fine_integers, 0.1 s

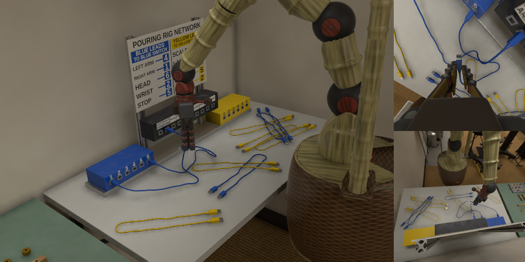R 574 9 138, 0 0 -100, 47 -88 0, 14. Base. Camera -66 1212 864, 40 -80 -44, -90 -42 -6
57424,941,13770,30470,7555,2,1370,0,0,0

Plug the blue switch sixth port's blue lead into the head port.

57459,-1107,14456,30966,5156,-12,830,-8,1,3
